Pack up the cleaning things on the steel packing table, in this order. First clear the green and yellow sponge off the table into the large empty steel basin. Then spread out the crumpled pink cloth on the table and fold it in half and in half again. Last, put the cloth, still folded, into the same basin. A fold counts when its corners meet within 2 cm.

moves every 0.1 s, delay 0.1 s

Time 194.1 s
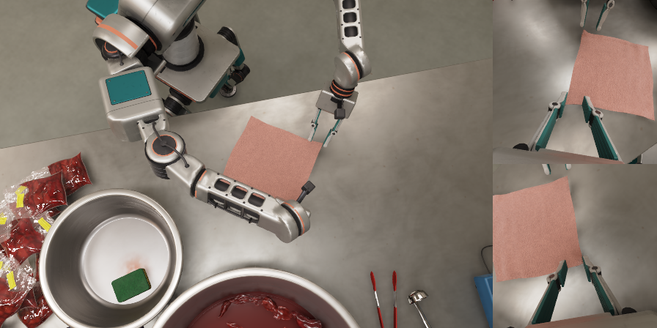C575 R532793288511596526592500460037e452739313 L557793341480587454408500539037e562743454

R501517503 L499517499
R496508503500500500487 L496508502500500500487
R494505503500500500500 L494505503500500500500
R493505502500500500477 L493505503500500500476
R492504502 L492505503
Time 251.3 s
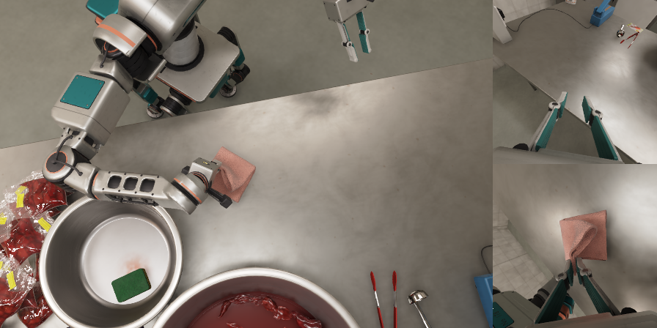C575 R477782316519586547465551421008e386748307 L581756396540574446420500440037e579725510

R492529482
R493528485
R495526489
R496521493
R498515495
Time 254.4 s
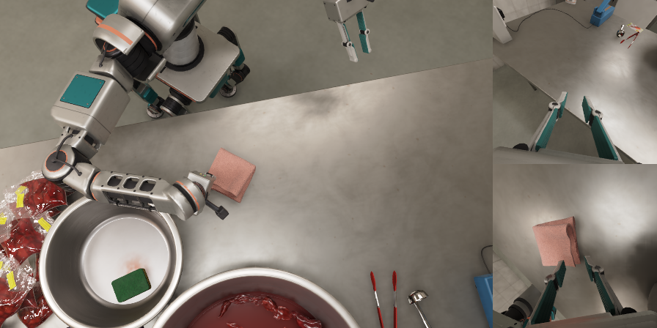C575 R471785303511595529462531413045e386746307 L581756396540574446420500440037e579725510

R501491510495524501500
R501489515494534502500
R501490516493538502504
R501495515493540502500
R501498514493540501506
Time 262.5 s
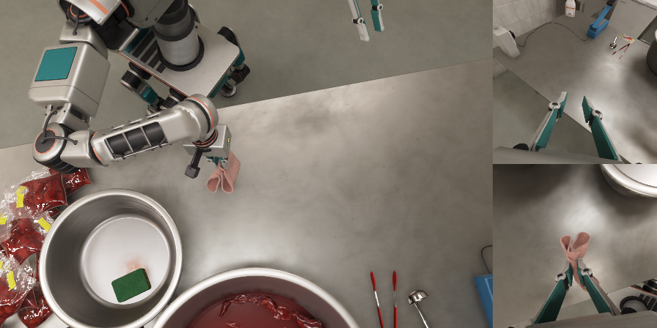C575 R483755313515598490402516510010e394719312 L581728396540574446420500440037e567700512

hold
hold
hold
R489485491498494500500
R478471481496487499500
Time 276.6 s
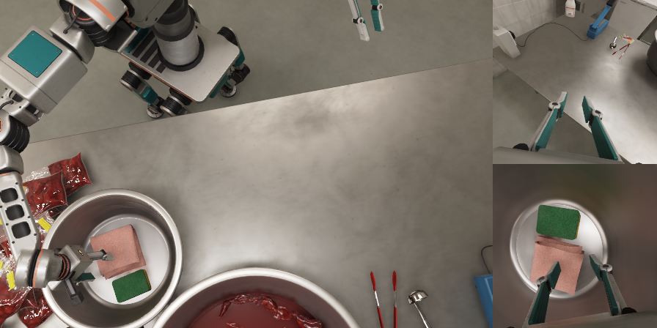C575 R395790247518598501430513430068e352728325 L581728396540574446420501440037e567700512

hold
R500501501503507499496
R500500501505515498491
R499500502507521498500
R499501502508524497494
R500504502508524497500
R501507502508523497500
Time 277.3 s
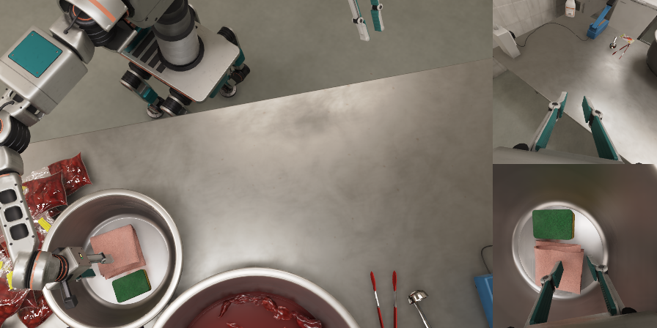C575 R395790248521598504417520448055e353728324 L581728396540574446420500440037e567700512

R502512502506517497500
R503515502
R504512503502504498500
R505507503
R506503503
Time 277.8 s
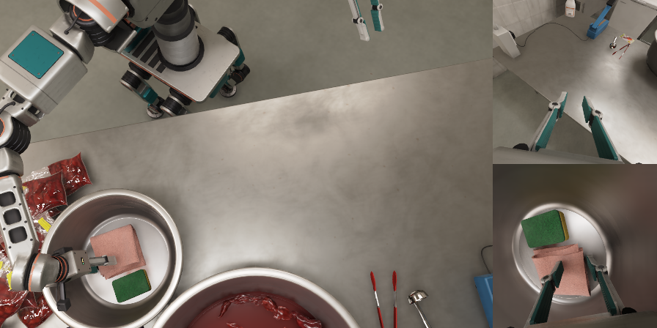C575 R396794248525597506410526465055e353728324 L581728396540574446420500440037e567700512

R507500503
R506497502500500499500
R505494501501500498500
R503492501501500497500
R502490501502500495500
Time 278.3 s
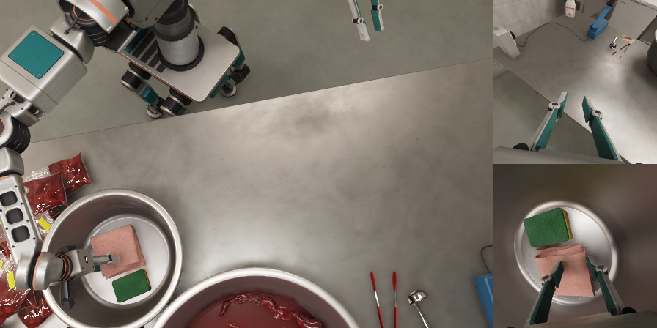C575 R398793249526596507410527465055e353728324 L581728396540574446420501440037e567700512

R502490501502500494500
R502490501502500494500
R502493501502500496500
R501496500
hold
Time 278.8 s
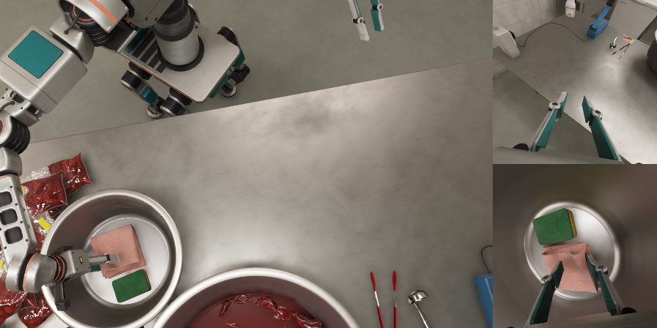C575 R399790250533594509412534466055e353728324 L581728396540574446420501440037e567700512

hold
hold
R499500500
R499499499
R498499499
R497499499
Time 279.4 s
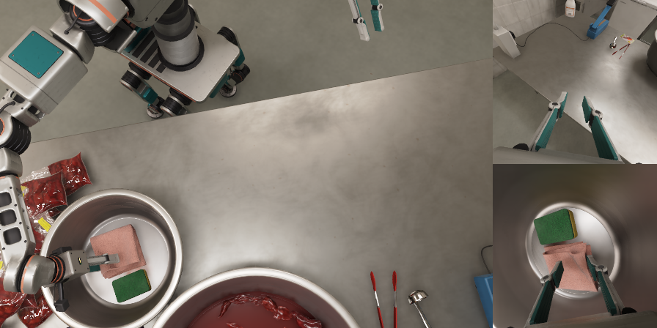C575 R399790249533594509412534466055e353728324 L581728396540574446420501440037e567700512

hold
hold
hold
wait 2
R501501500499500503497
R502502501498500505485
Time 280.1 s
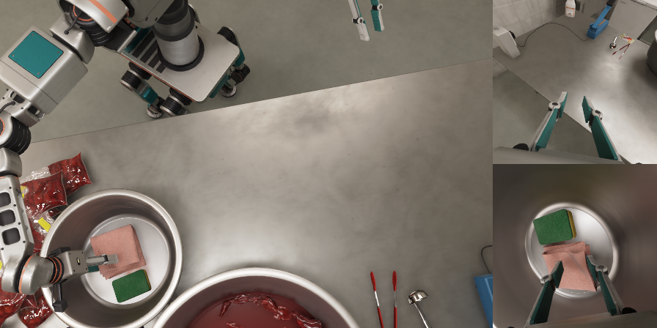C575 R398789249533594509412534466055e353728324 L581728396540574446420501440037e567700512

R503504501497500507500
R502505501496500508473
R501505500497500508500
R499505499497500507485
R499505499498500505500
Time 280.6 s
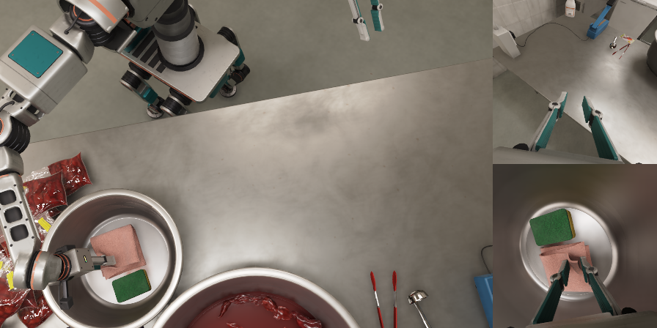C575 R399791249523597505409523465014e353728324 L581728396540574446420501440037e567700512

R498505499
hold
hold
hold
R500500500500500500494
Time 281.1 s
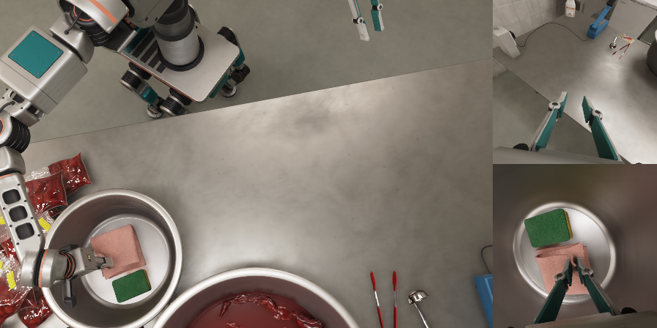C575 R398792249521598504409521465012e353728324 L581728396540574446420501440037e567700512

R500500500500500500494
R500500500500500500494
hold
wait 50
R501493500501500498500
R503486499502500496500
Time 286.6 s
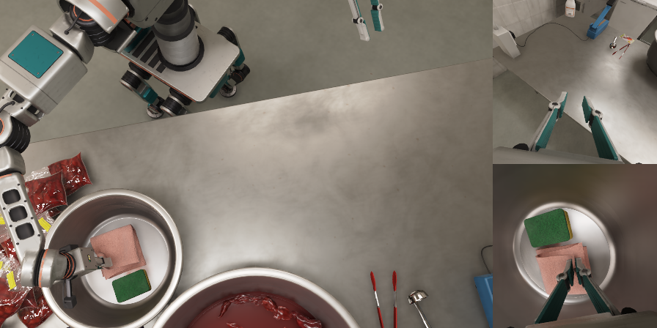C575 R398792249521598505409521465006e353728324 L581728396540574446420501440037e567700512

R507481498502500495500
R509482497502500494500
R509493496502500494500
R507504495503500494500
R503513495502500495500
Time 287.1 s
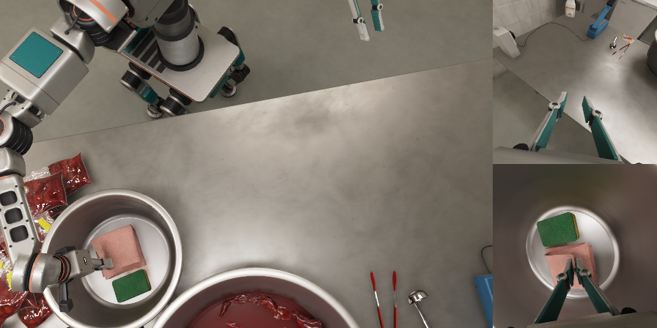C575 R401788248529595508411530466006e355728323 L581728396540574446420501440037e567700512

R500517496502500496500
R499514498
hold
hold
hold
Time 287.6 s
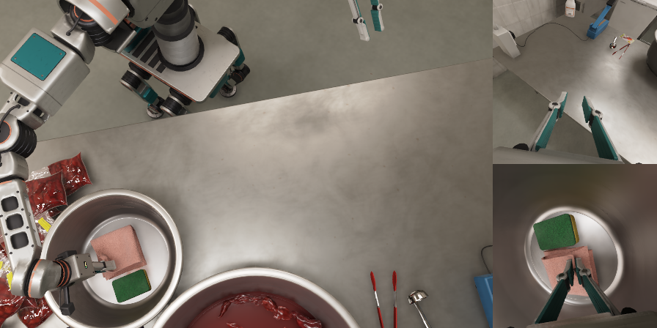C575 R401792247532594509412533466006e357729322 L581728396540574446420501440037e567700512

hold
R498499499499500501507
R496498498499500502519
R494496497498500504500
R493496497497500506516
R492496497497500508500
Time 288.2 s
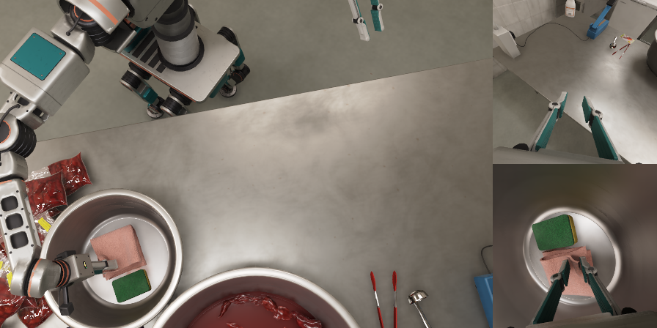C575 R400791247529595508411530465029e356728322 L581728396540574446420501440037e567700512

R491497497497500509514
R492497497497500508500
R492498496497500507509
R493498497498500506500
R494497497498500505500
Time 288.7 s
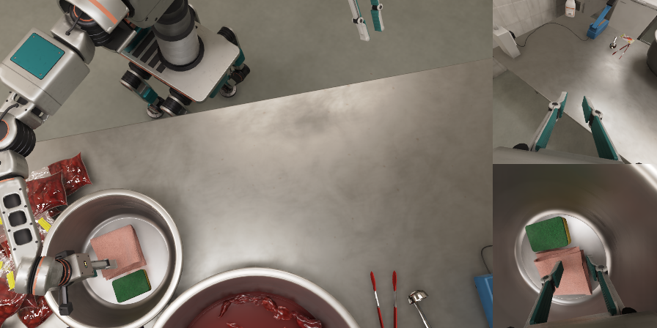C575 R396790245519598504409519465059e356728322 L581728396540574446420501440037e567700512

R496497498
hold
hold
hold
hold
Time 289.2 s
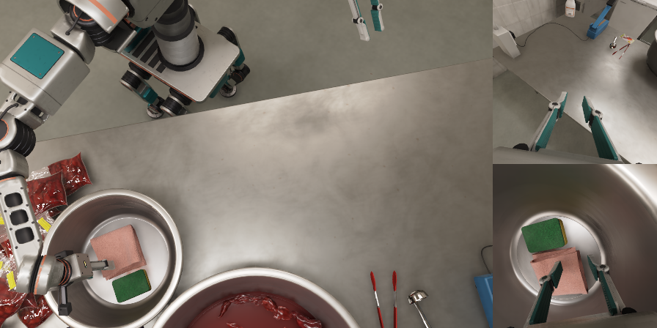C575 R395789245516599502408515464059e356728322 L581728396540574446420501440037e567700512

R503479501
R505457503500500500504
R508439509497500499500
R508433515493499499515
R507435525487497498500
R506439533481496497513e453505530
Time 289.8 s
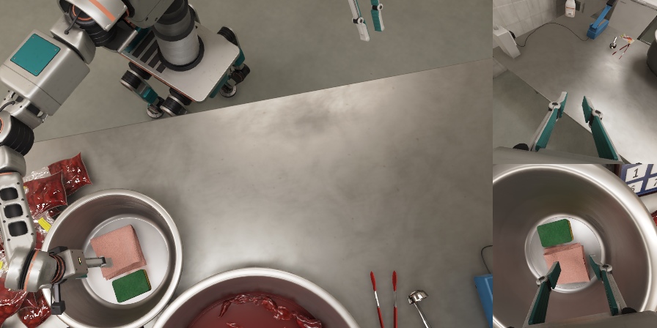C575 R397772247516599498408515463075e352726325 L581728396540574446420501440037e567700512

R505443542475495496500
R505447548472494495514
R505449551471493494500
R504453549472493494500
R503465536479495495500
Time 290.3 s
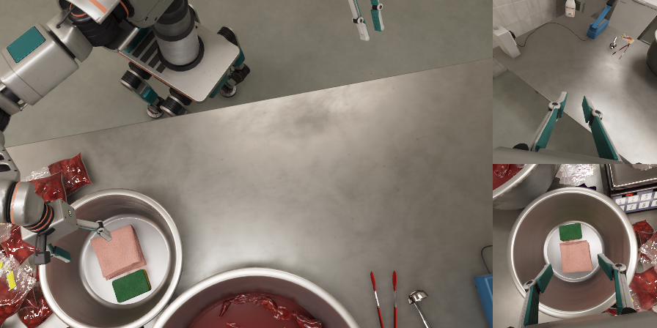C575 R399750263522591466412504453101e332731341 L581728396540574446420500440037e567700512

R502480522
hold
hold
hold
hold
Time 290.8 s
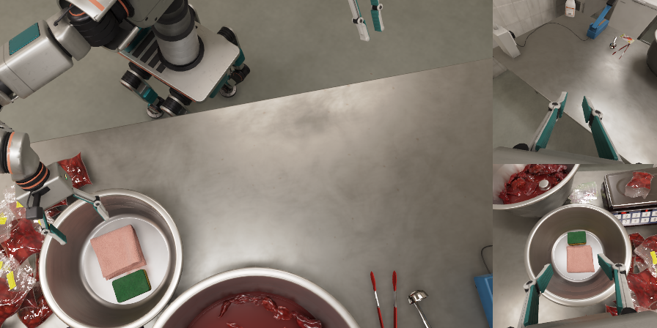C575 R400743271526585454413500450101e328734346 L581728396540574446420500440037e567700512

hold
hold
hold
hold
hold
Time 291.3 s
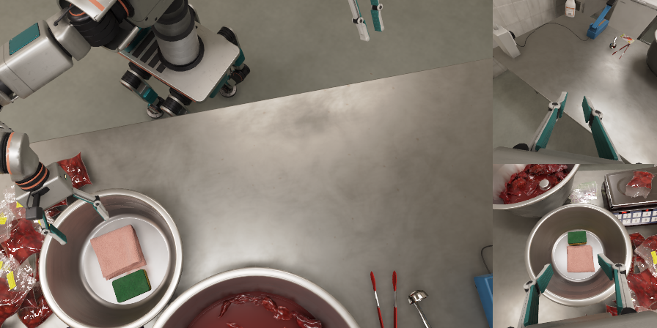C575 R400743271527585454413500450101e328734346 L581728396540574446420501440037e567700512

hold
hold
hold
hold
hold
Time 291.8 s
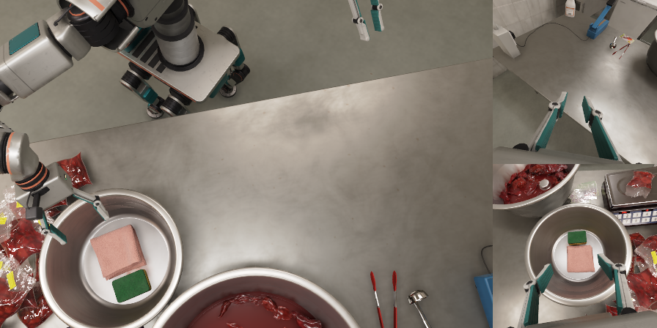C575 R400743271527585454413500450101e328734346 L581728396540574446420501440037e567700512

done
